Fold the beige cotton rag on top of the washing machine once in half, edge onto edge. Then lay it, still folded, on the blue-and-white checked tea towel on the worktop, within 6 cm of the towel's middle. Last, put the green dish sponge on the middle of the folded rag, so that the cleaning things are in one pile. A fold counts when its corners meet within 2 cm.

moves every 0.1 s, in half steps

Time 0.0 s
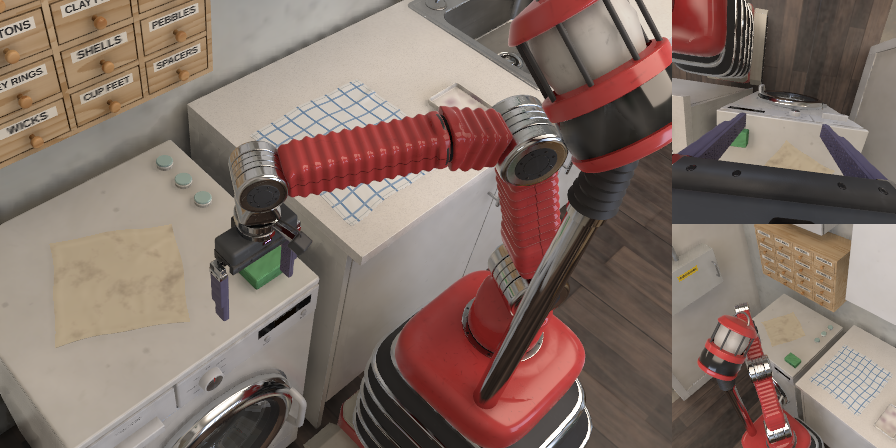C549 R489755430499600500427499432128

R500498500500500500495
R492504509501496503500
R477512523501492506486
R455526544502484511500
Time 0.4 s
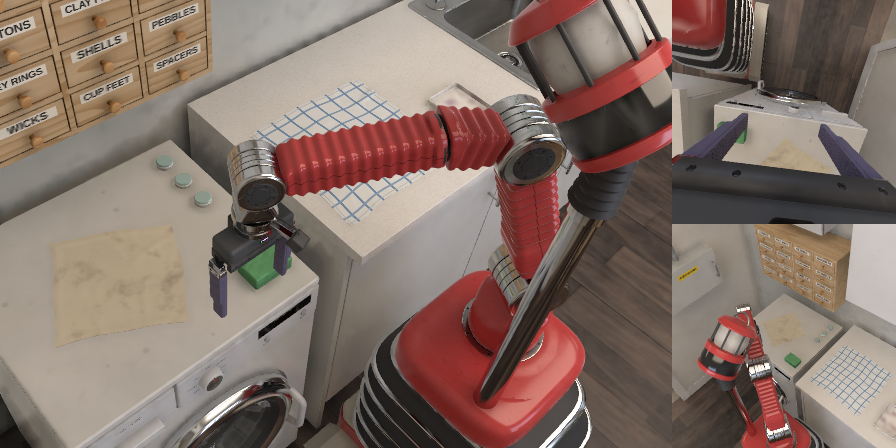C549 R486757433497600500429498429117

R437538564504476515482
R426546573506470519500
R421546577507470522489
R421546577506470523500
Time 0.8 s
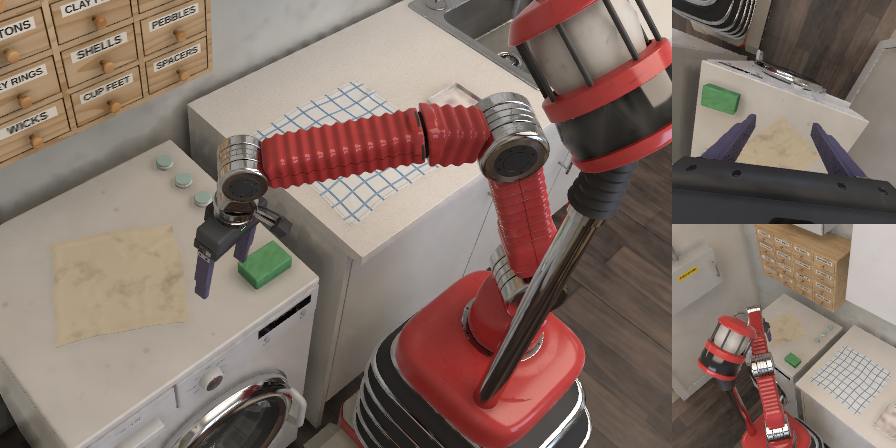C549 R471766448484599502446492416094

R423546578506468523489
R421548577507468524500
R421546577507468524489
R421546577507468524500
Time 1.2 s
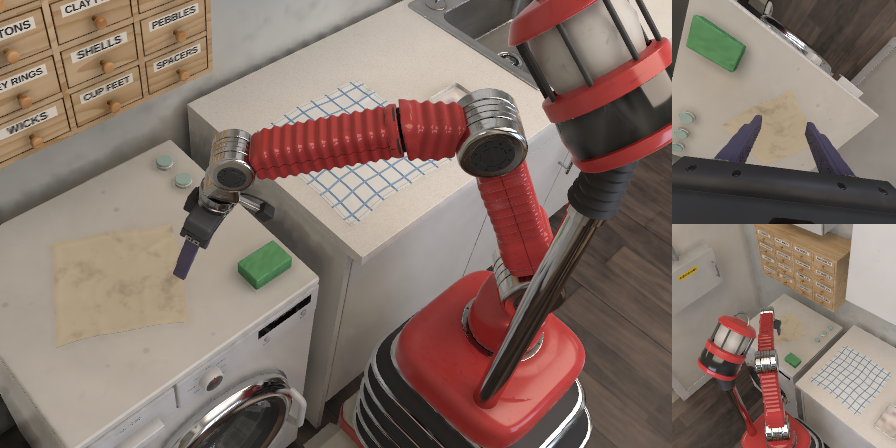C549 R455776464468595500467490406074

R421546577506468523489
R420546574506468523500
R420544574507468524489
R420544574507468524500
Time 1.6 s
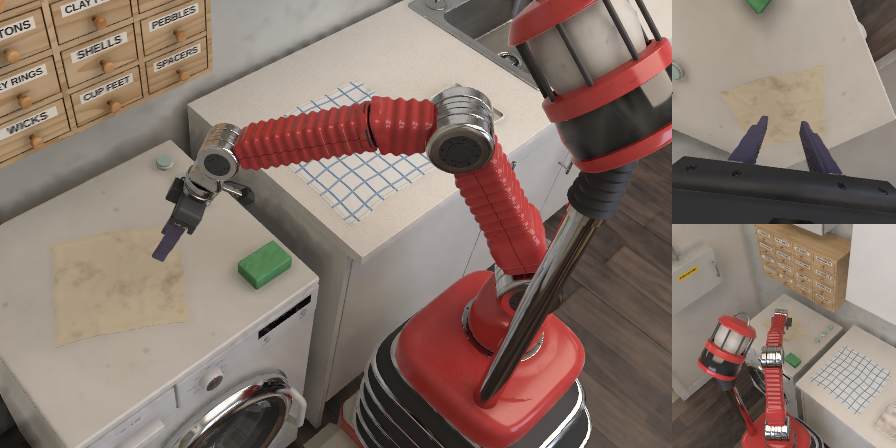C549 R439786479454589496491491401054

R420544574506468523489
R422546575506468523500
R423544573506470523491
R425544570507472522500
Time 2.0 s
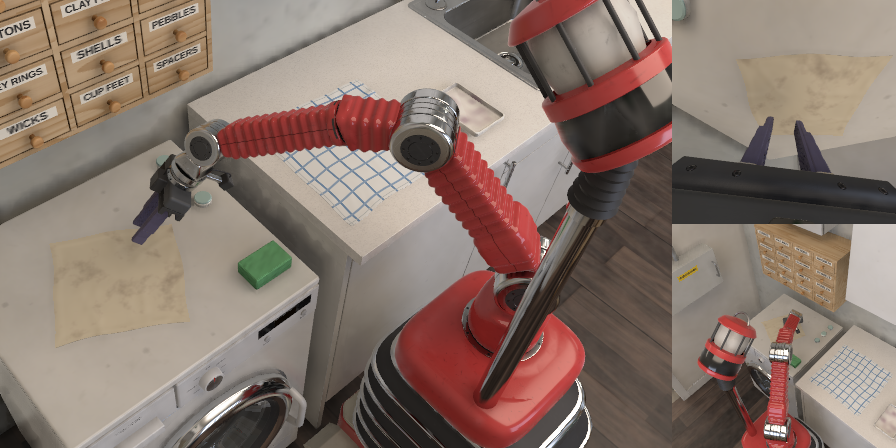C549 R423795494444582488514495401037

R428544567505474521500
R439546558503480517500
R452548545502488511500
R466546532
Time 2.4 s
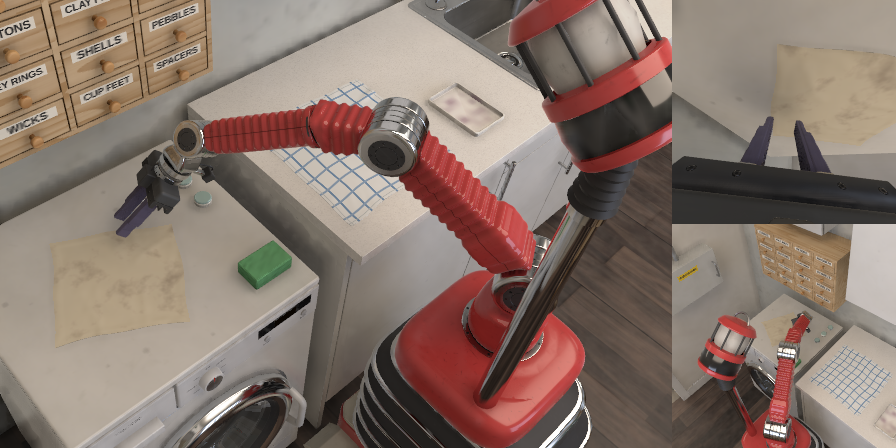C549 R412805505439577483526500404037

R473542525
R483528518
R493512507
hold
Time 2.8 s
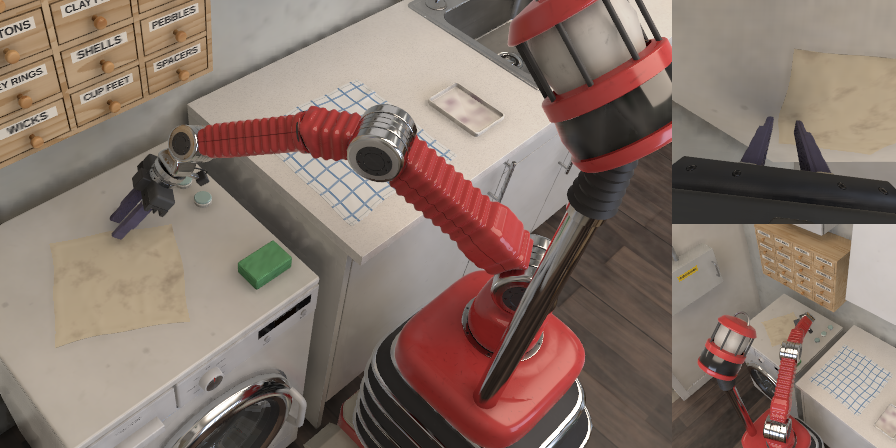C549 R409811508438577483526500404037

hold
hold
hold
R500496500
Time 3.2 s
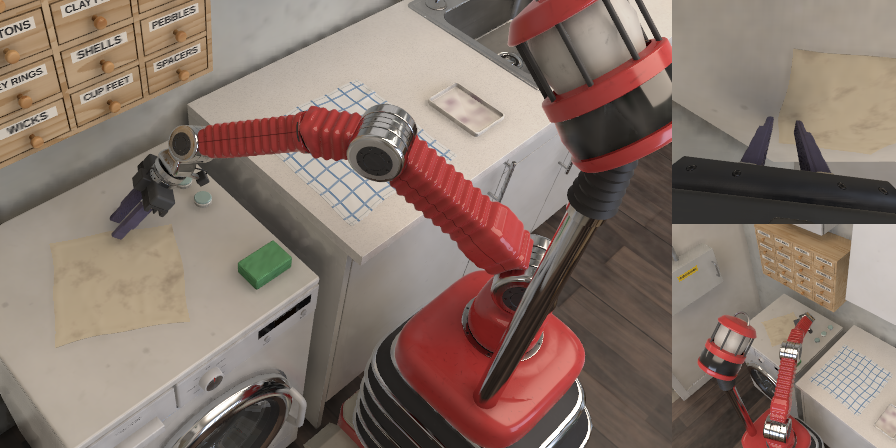C549 R409810508438577483526500403037

R498494499
hold
R501496498
hold
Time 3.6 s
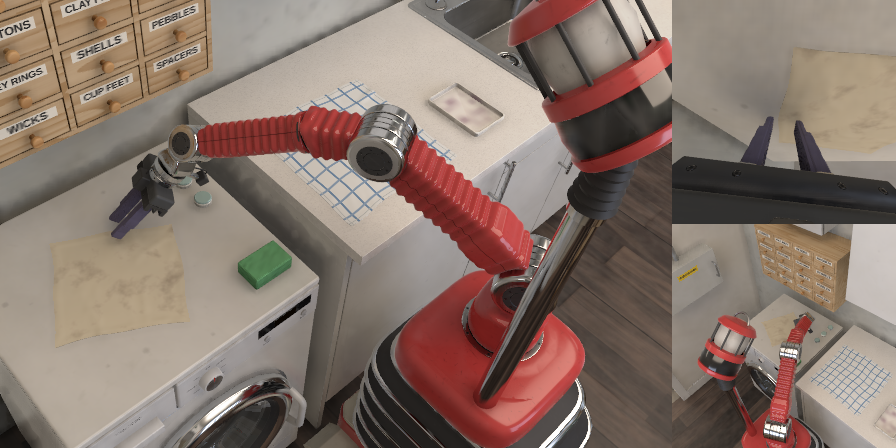C549 R409810508438577483526500403037

hold
R498498499
R494500498
R491504499
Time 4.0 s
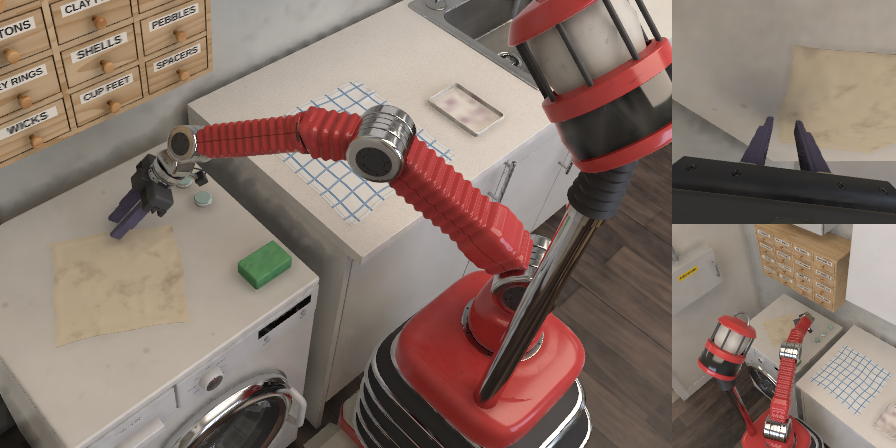C549 R408810508438577483526500403037

R491506499
R496506499502500501500
R498506499
R501508498
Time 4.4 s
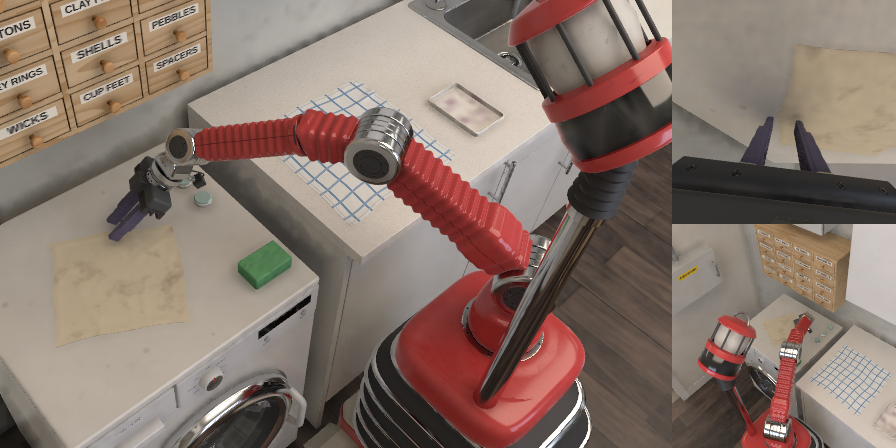C549 R407812508438577484526501403037

R500510500
R500508500
R500508500
R501498498
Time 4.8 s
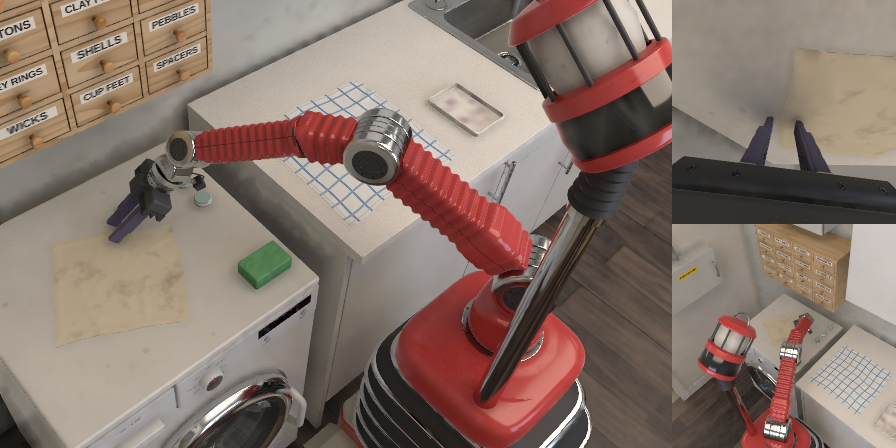C549 R407813508438576484526500403037

hold
hold
hold
hold
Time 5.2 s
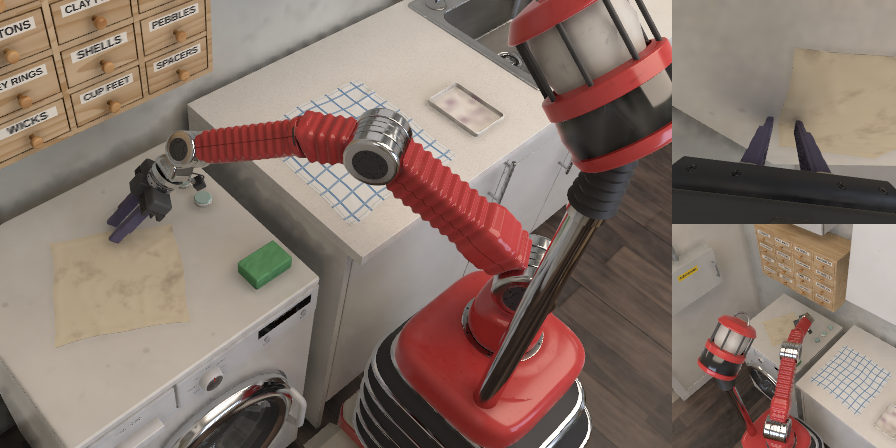C549 R407813508438577484526500403037

hold
hold
R500500500
R501502498500498500490
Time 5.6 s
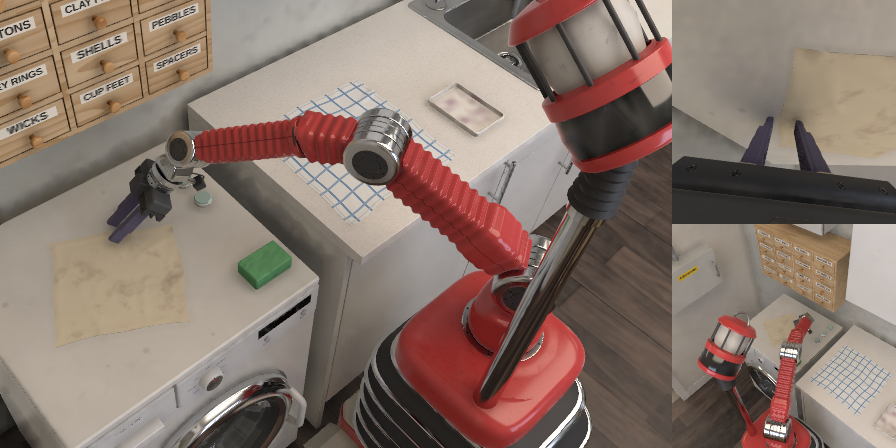C549 R407813508438576484526500403037

R502502497
R503502492500500500481
R502502489
R503502488501500498475
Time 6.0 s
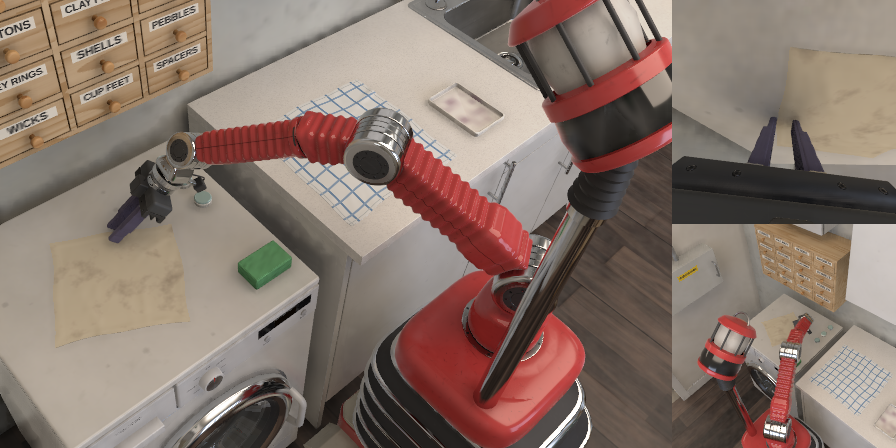C549 R407813506438576483526500404021

R504502491
R505504489500500500492
R505504489500500500495
R503504488
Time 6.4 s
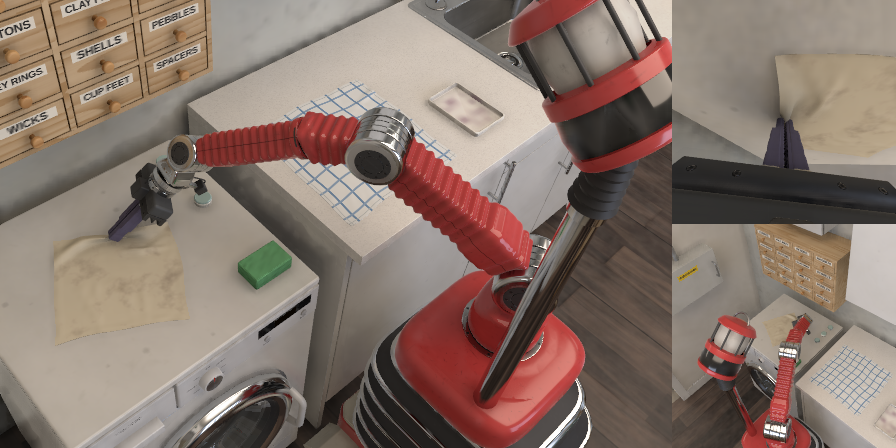C549 R408813504437576483526500404003

R503506492
hold
hold
R502482494
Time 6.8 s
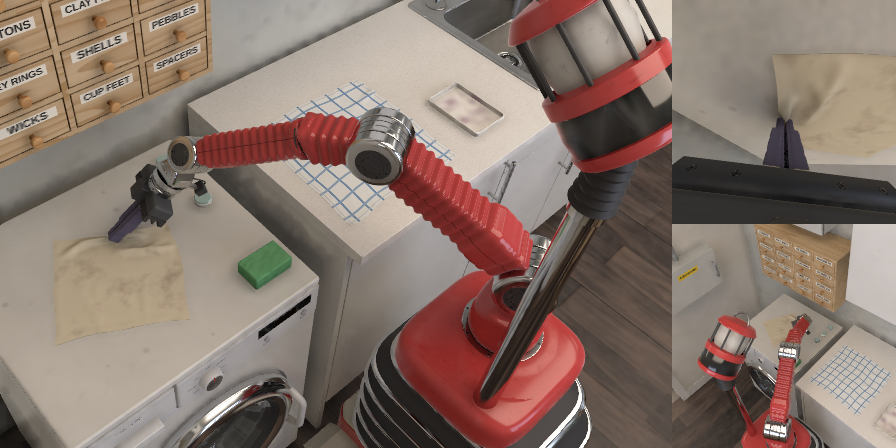C549 R408813504437576483526501404003

R503462488503500499500
R506434473511500502500
R512426457517500504500
R517424439521500505500
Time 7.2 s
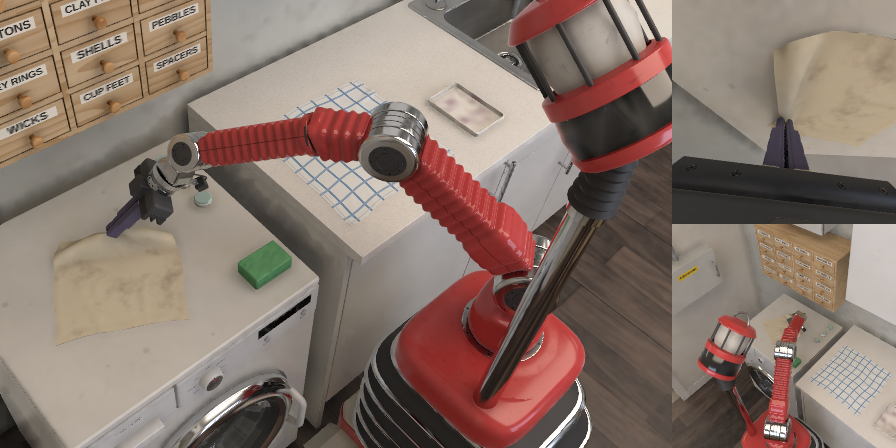C549 R410801497436576489526509404003

R521438427524500504500
R523450417523500506500
R523462414521500505500
R522476418519500504500
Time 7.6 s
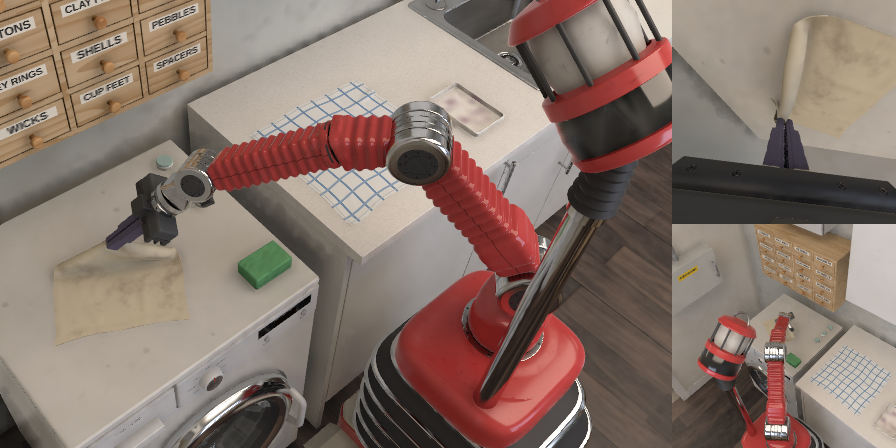C549 R414792481433575501525524406003

R521488423518500505500
R520498431517500504500
R518504438515500503500
R517510444513500502500
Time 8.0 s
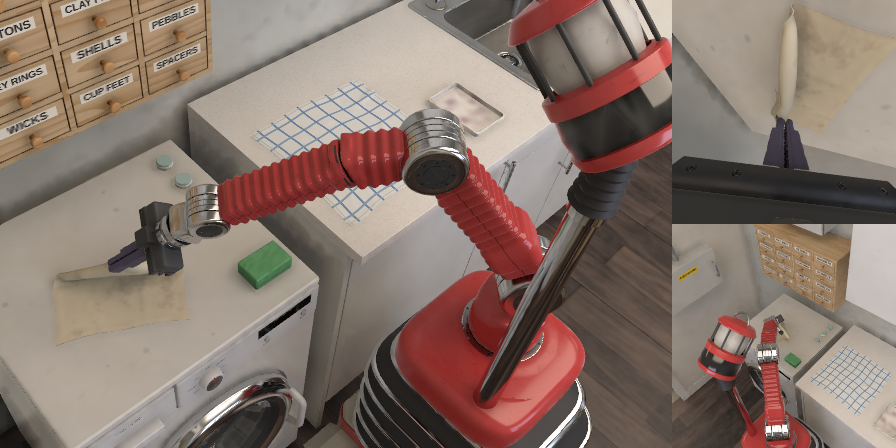C549 R418792467431572509525535410003

R517514446513500502500
R513520453514500505500
R512524457514500505500
R511530459514500505500
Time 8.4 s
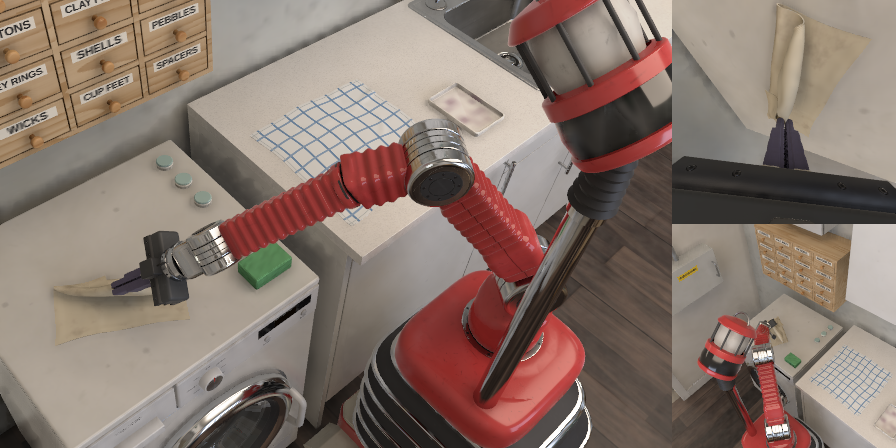C549 R421797457430569516524544413003

R510532461512500503500
R509544465511500502500
R508548474
R505546482
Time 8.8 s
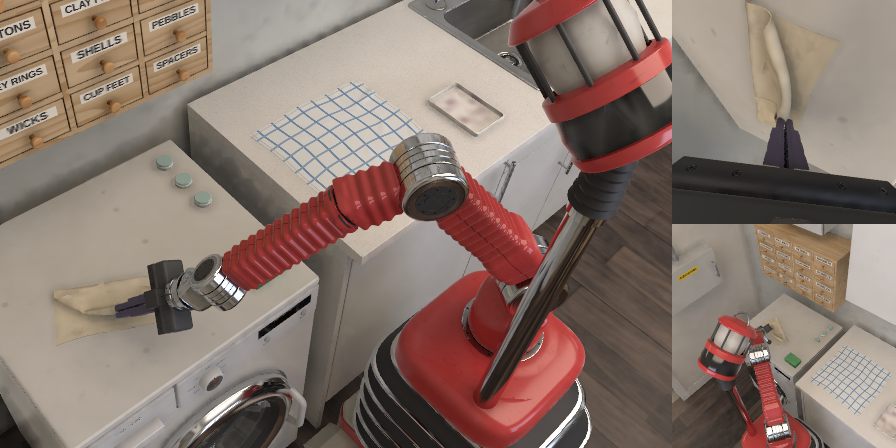C549 R422807451429567520523549416003

R503534492500500500516
hold
hold
R500498500
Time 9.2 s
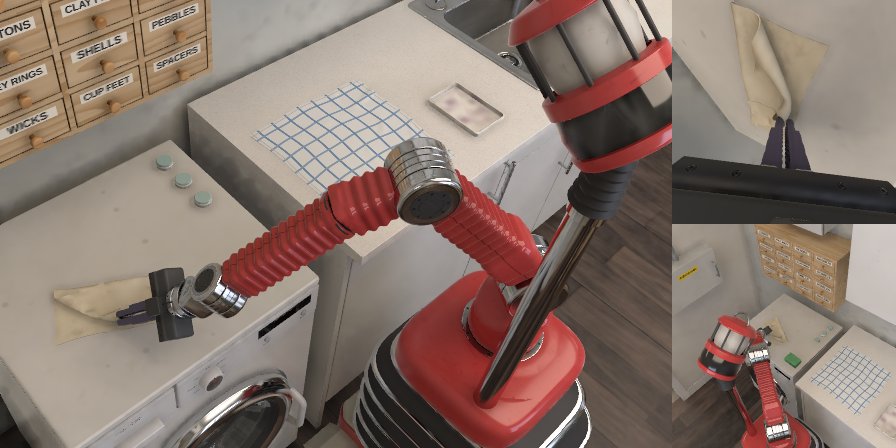C549 R423810450429567520523549416010

hold
hold
hold
hold
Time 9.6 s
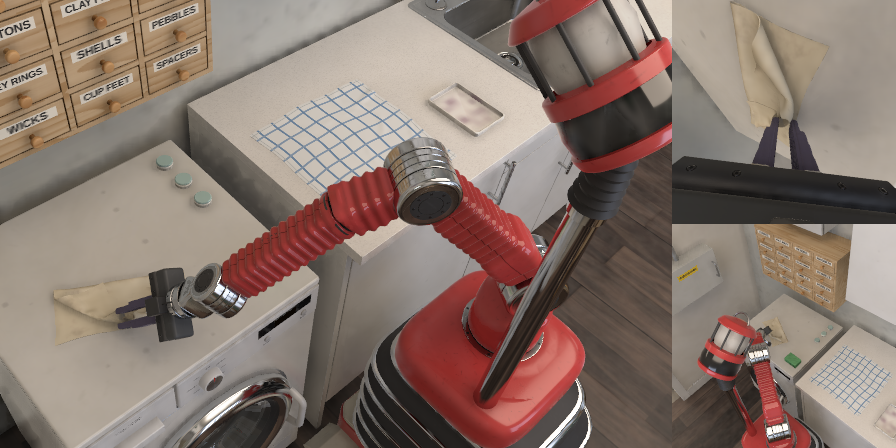C549 R423810450429567520523549416019

R515484496
R529470493500502500500
R532462493497508501500
R524466500493516500503
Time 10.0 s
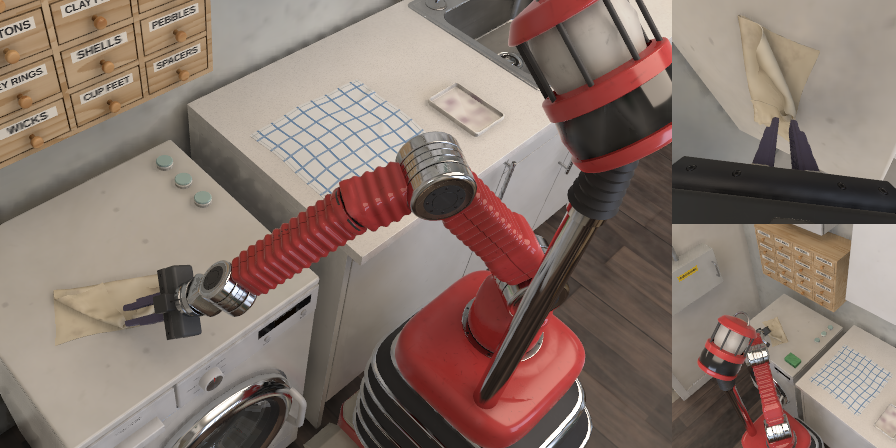C549 R427805449429567521520548415019

R507476507487526501500
R493486514484532499505
R484494516481534499500
R483494518483536500500
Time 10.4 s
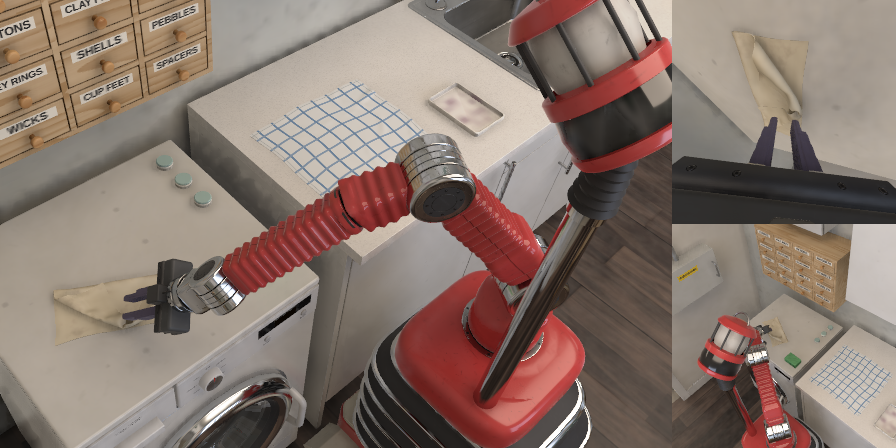C549 R426802452435570528501538407024

R483494518483536500500
R484494516484536499503
R484492516483536500500
R485496514483536500500
